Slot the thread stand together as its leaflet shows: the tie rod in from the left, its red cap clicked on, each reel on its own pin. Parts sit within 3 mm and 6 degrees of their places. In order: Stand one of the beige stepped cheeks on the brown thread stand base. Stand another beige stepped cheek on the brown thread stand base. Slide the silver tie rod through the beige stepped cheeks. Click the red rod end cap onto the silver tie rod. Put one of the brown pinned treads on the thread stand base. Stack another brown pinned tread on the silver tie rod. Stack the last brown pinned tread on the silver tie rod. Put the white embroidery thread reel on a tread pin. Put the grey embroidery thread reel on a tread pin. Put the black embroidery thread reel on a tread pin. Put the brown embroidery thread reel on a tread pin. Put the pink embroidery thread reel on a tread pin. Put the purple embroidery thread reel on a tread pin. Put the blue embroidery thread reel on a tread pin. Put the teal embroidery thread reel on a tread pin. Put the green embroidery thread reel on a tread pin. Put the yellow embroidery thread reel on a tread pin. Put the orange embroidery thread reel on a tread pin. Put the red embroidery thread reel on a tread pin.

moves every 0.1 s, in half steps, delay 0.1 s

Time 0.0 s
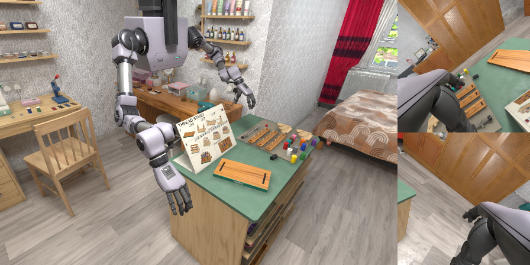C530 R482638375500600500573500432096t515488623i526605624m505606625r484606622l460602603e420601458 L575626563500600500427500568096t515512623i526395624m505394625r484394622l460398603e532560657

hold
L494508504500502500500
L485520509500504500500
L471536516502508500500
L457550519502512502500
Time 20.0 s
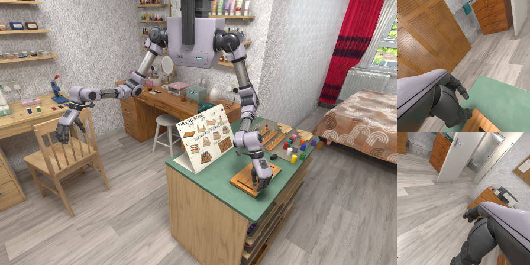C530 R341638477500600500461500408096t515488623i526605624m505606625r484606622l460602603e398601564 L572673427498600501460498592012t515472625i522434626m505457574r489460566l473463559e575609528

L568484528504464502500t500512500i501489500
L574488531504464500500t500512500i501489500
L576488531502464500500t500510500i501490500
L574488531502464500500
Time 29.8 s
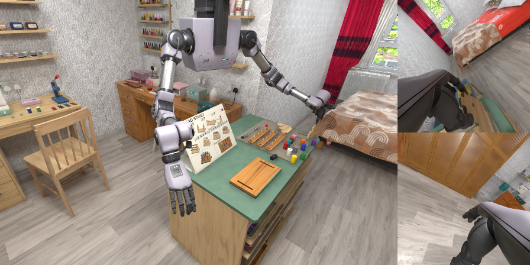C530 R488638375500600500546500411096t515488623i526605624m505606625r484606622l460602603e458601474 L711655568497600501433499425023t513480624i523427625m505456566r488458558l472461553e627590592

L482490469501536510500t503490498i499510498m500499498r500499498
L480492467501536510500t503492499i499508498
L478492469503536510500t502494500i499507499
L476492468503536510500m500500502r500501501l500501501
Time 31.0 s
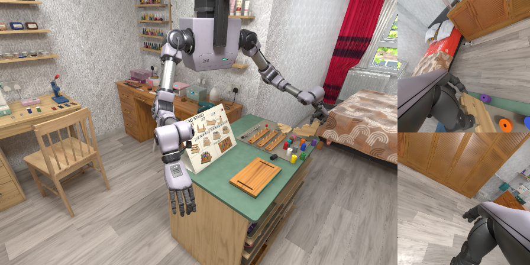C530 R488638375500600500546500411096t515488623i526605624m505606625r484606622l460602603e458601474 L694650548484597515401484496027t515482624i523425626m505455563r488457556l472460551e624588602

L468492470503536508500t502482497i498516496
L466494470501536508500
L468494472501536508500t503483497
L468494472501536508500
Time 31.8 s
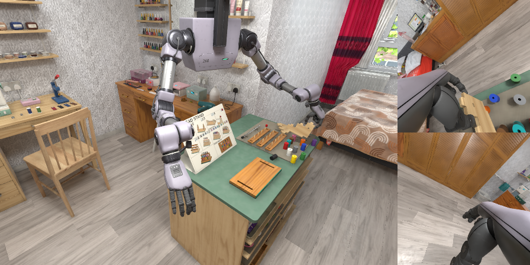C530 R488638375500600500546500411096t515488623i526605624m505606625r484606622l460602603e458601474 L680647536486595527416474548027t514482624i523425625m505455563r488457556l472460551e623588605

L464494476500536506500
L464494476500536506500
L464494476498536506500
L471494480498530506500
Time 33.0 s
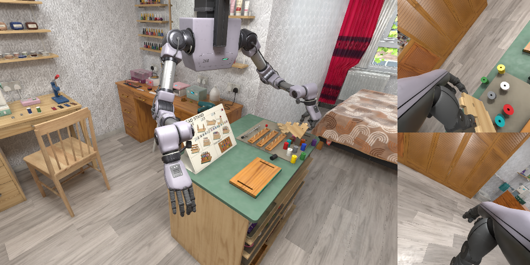C530 R488638375500600500546500411096t515488623i526605624m505606625r484606622l460602603e458601474 L668645528492595531446469578027t514482624i523425625m505455563r488457556l472460551e622589605

B500500480
B500500469
B500500459
B500500450
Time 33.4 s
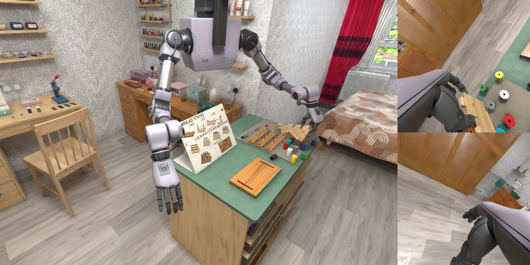C530 R475638378500600500539500408096t515488623i526605624m505606625r484606622l460602603e454601478 L665645518494595532452469582027t514482624i523425625m505455563r488457556l472460551e624589599

B500500442
B500500435
B500500429
L500500500 B500500426
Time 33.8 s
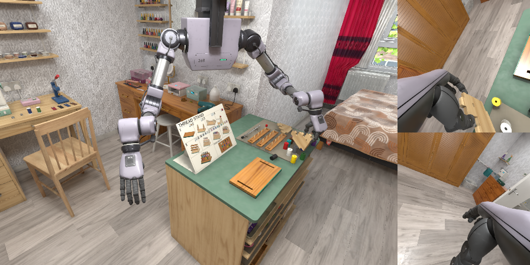C530 R443638388500600500522500402096t515488623i526605624m505606625r484606622l460602603e441601489 L656645490500595533467469589027t514482624i523425625m505455563r488457556l472460551e630589580

B500500423
Lt504483497 B500500421
B500500422
B500500423
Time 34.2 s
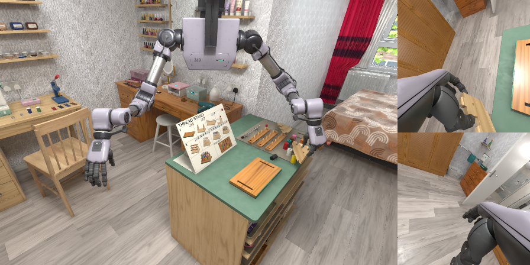C530 R406638409500600500498500400096t515488623i526605624m505606625r484606622l460602603e428601508 L637645459508595532489469594027t515482624i523425625m505455563r488457556l472460551e632589552

B500500425
Lt502482497i498517497 B500500429
B500500437
Li498517496 B501500444
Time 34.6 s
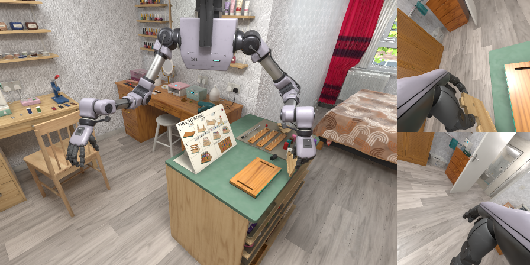C530 R376638437500600500476500403096t515488623i526605624m505606625r484606622l460602603e419601529 L612645435515594529510469595027t516482625i523425626m505455563r488457556l472460551e628589526

Lt503483497 B501500452
Lt503485498i499515497 B500500460
Lt503486497i499514497 B500500470
Lt502486498 B500500480
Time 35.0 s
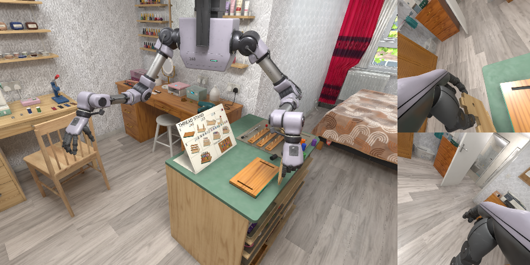C530 R361638457500600500463500407096t515488623i526605624m505606625r484606622l460602603e416601544 L595645422518595527523469592027t516482625i523425626m505455563r488457556l472460551e623589509

Li499513498 B500500491
Lt502485497i499514497
hold
hold
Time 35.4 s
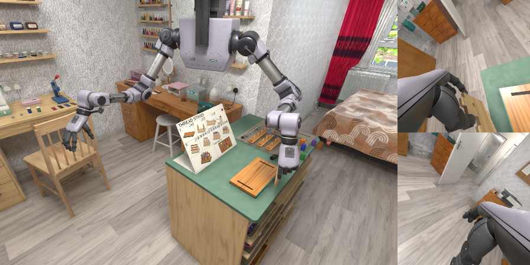C530 R359638461500600500461500408096t515488623i526605624m505606625r484606622l460602603e416601547 L591645420519595526526469592027t516482624i523425626m505455563r488457556l472460551e621589505

hold
L492502505500508502500t502484497i499515497
L483502509500518502500t502483497i499516496
L475504514500526502500
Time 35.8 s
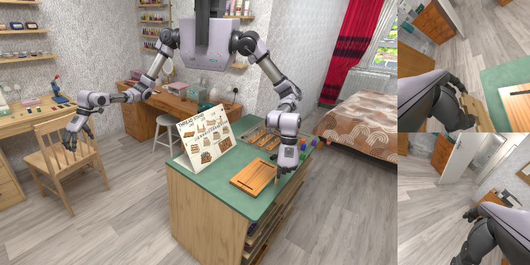C530 R359638461500600500461500408096t515488623i526605624m505606625r484606622l460602603e416601547 L590646421519595526530469590027t516482624i523425626m505455563r488457556l472460551e621589505

L467506516502532504500t502483497
L465506518502536506500t502482497i498517497
L465504518500538506500t502481496i498518496
L465506522500538504500
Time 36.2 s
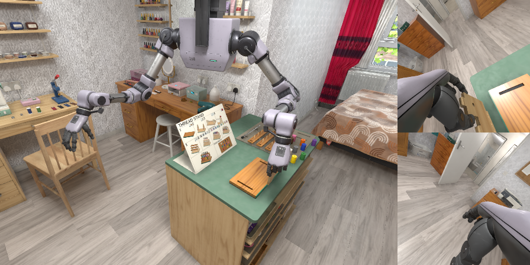C530 R359638461500600500461500408096t515488623i526605624m505606625r484606622l460602603e416601547 L583647424522595521552470580027t515482624i523425626m505455563r488457556l472460551e620591506

L467506522502536504500t503482497
L465506522502536506500t503483497i498517496
L467504520500536506500
L469506522500536506500t503484498i498516497
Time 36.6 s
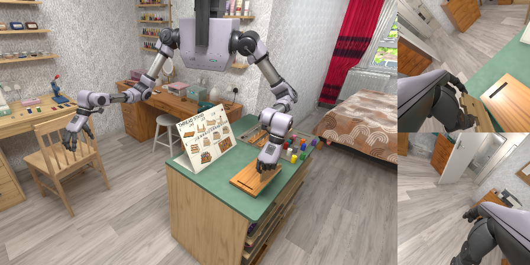C530 R359638461500600500461500408096t515488623i526605624m505606625r484606622l460602603e416601547 L576648429524596515573472562026t515482624i523425626m505455563r488457556l472460551e618593508

L470506524500536506500
L470506524500538506500
L470506524500536506500t503485497i499514497
L470504524500536506500t503487498i499513498
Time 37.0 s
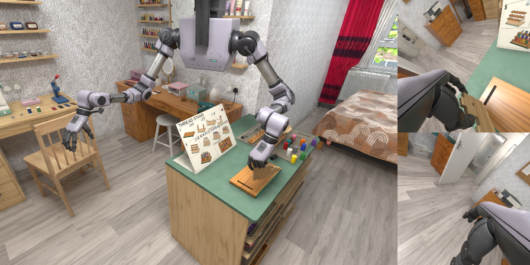C530 R359638461500600500461500408096t515488623i526605624m505606625r484606622l460602603e416601547 L570649434524597508589475539027t515482625i523425626m505455563r488457556l472460551e616595510

L472504524499536508500t502488498i499512498
L474504524499536508500
L476504526500536506500t501489498i499511498
L474504524500536506500
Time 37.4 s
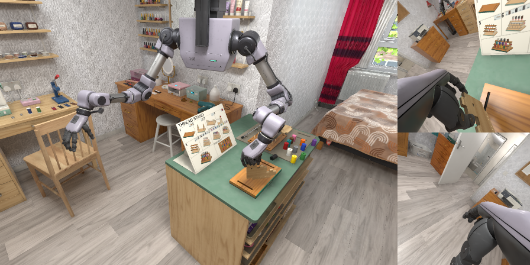C530 R359638461500600500461500408096t515488623i526605624m505606625r484606622l460602603e416601547 L563651439520598501597480514027t515482625i523424626m505455563r488457556l472460551e614597511

L476504524499536508500
L478504524499536508500t502487498i499513497
L480504523501536508500t502486498i498514497
L480504523501536508500t502485497
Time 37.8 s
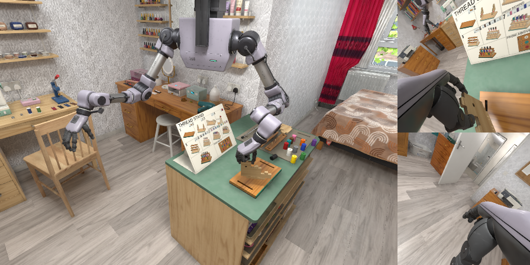C530 R359638461500600500461500408096t515488623i526605624m505606625r484606622l460602603e416601547 L558652444514599495598486486027t515482625i523425626m505455563r488457556l472460551e610600512

L481504523499536508500t502484497i498516497
L483504521499536508500
L485504517499536508500
L487504515499534508500t503484497
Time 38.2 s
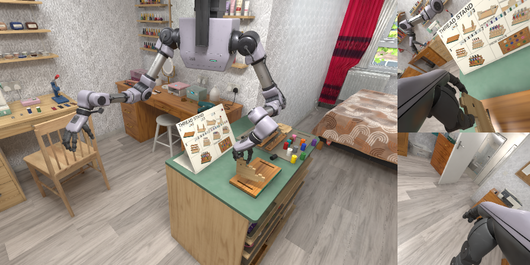C530 R359638461500600500461500408096t515488623i526605624m505606625r484606622l460602603e416601547 L554653449506599491591491460027t515482624i523425626m505455563r488457556l472460551e607602513

L491508513498532506500
L495524508500522504500t503485498i499515497
L498536504500510502500
L498526502
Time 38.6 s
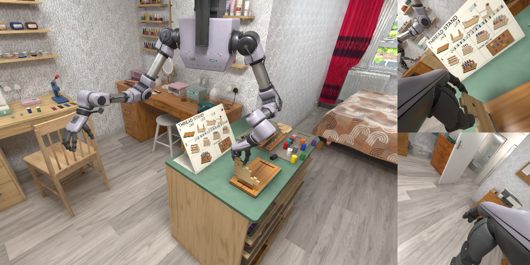C530 R359638461500600500461500408096t515488623i526605624m505606625r484606622l460602603e416601547 L552656451499600490582495443027t515482625i523425626m505455563r488457556l472460551e602605512

L500508500t502486497i499514497
Lt502487498i499513498
hold
Lt502486497i499514497
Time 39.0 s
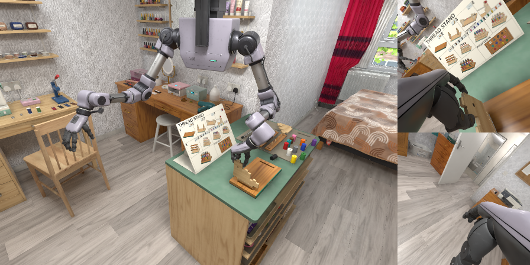C530 R359638461500600500461500408096t515488623i526605624m505606625r484606622l460602603e416601547 L552659451499599490582495443027t515482625i523425626m505455563r488457556l472460551e600606513

L504506498500502502500t502486498
L506512496
L504514496498502502500
L500514498
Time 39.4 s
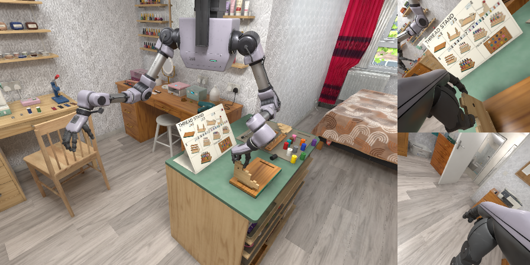C530 R359638461500600500461500408096t515488623i526605624m505606625r484606622l460602603e416601547 L552660451498599490581496442027t515483625i523425626m505455563r488457556l472460551e600606513

L500510502t502484497i499514497
hold
hold
hold
L500504498
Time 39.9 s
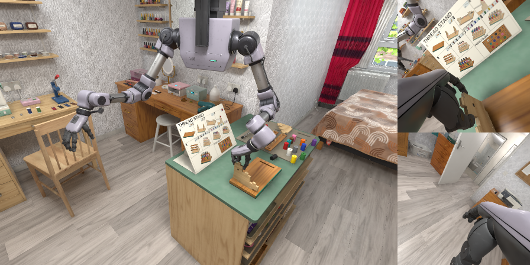C530 R359638461500600500461500408096t515488623i526605624m505606625r484606622l460602603e416601547 L552662451497599489581496441027t515482625i523425626m505455563r488457556l472460551e599606513

L500508498
L500510500
L500510500i499515497
L500508500
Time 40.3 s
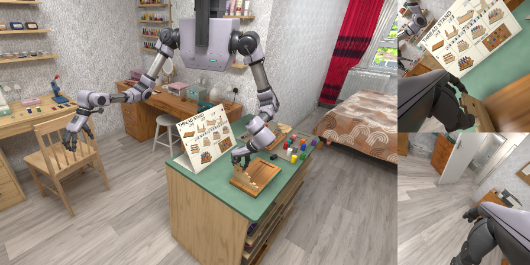C530 R359638461500600500461500408096t515488623i526605624m505606625r484606622l460602603e416601547 L552663450497599489581496441027t515482625i523425626m505455563r488457556l472460551e598607513

Lt501488498i499511498
Lt501496500i500504500
Lt500501500i500499500
hold
Li500499500
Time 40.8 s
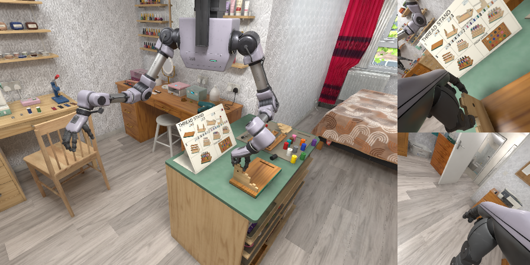C530 R359638461500600500461500408096t515488623i526605624m505606625r484606622l460602603e416601547 L552664450497599489581496441030t515484625i523423626m505455563r488457556l472460551e598607513

Lt500501500i500499500
Lt500503500i500497500
Lt500507500i500494500m500501503r500501503l500501502
Lt500508500i500493500m500500506r500501505l501502505
Lt500505500m500500506r500501505l501502506
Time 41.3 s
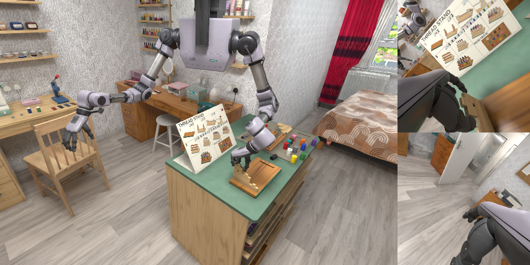C530 R359638461500600500461500408096t515488623i526605624m505606625r484606622l460602603e416601547 L552664450497599489581496441036t515489625i524419626m505456565r488458558l472460553e598607513

Lm500500506r500501505
Lm500501505r500501504l500500503
Lr500501504l500500502
Lm500500502
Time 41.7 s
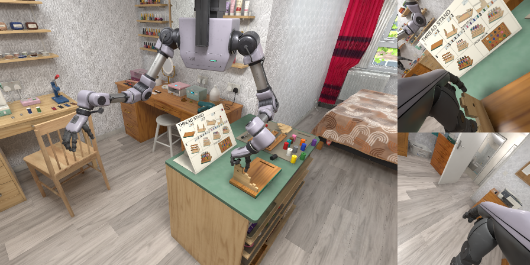C530 R359638461500600500461500408096t515488623i526605624m505606625r484606622l460602603e416601547 L552664450497599489581496441041t515492625i524415626m505457573r489459564l473462558e598607513

Lr500501501
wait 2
L500474500
L502452502502498498500
L508452503504490496500
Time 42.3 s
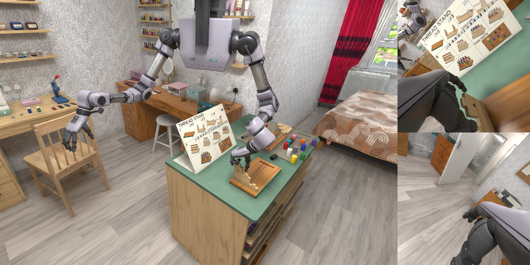C530 R359638461500600500461500408096t515488623i526605624m505606625r484606622l460602603e416601547 L552662451497599489581496441041t515492625i524415626m505456574r489460566l473462559e599606513

L511468507504480494500
L515484509505472492500
L519498511507466489500
L521504511507464489500
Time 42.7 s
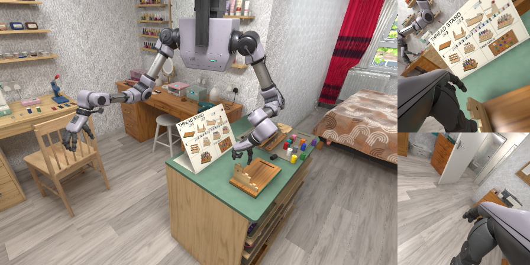C530 R359638461500600500461500408096t515488623i526605624m505606625r484606622l460602603e416601547 L555655452504600492588493453041t515492625i524415626m505456574r489460566l473462559e606602514

L523506511505466488500
L527508510505466488500
L529508512505466490500
L531508512505466490500
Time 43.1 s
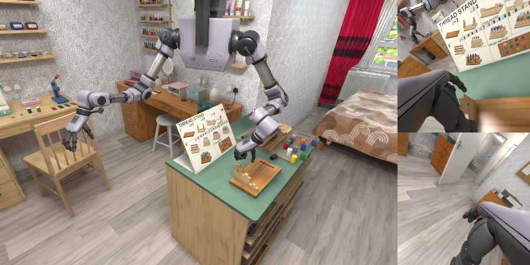C530 R359638461500600500461500408096t515488623i526605624m505606625r484606622l460602603e416601547 L560656455514599499596486477041t515492625i524415626m505456574r489460566l473462559e612599518

L533510510505466488500
L533512510505466488500
L537512512505466488500
L539512511505464488500
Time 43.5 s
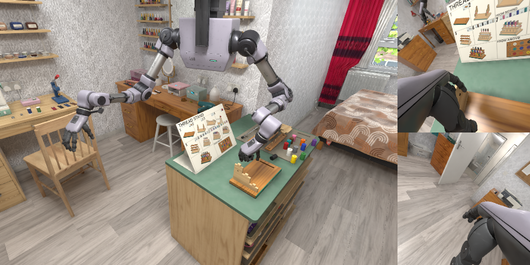C530 R359638461500600500461500408096t515488623i526605624m505606625r484606622l460602603e416601547 L567658457522597508598478501041t515492625i524415626m505456574r489460566l473462559e618595521

L539512509505466490500
L541514509505466490500
L543514509503466488500
L543516511503466488500
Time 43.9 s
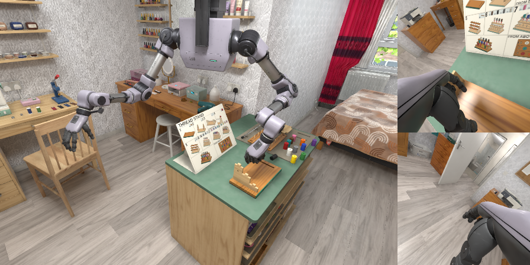C530 R359638461500600500461500408096t515488623i526605624m505606625r484606622l460602603e416601547 L576661460526595519592469526041t515492625i524415626m505456574r489460566l473462559e625589523

L543516511503466490500
L545514509503466490500
L549514509503464488500
L547516511503466488500
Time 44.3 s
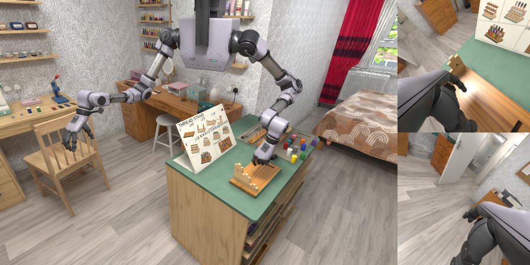C530 R359638461500600500461500408096t515488623i526605624m505606625r484606622l460602603e416601547 L586664462528592529579461548041t515492625i524415626m505456574r489460566l473462559e630583525

L549516513503464488500
L549514513503464490500
L551514511503466490500
L551516513501466490500
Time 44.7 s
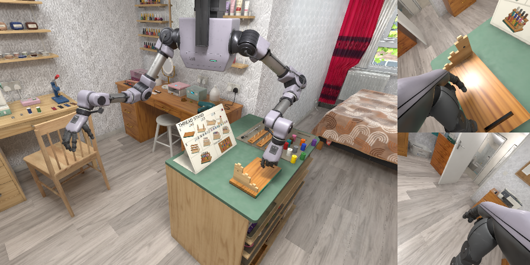C530 R359638461500600500461500408096t515488623i526605624m505606625r484606622l460602603e416601547 L597667465526588539560454566041t515492625i524415626m505456574r489460566l473462559e634577525

L551516513501464488500
L551514515501464488500
L551512515501466490500
L551512515501466490500
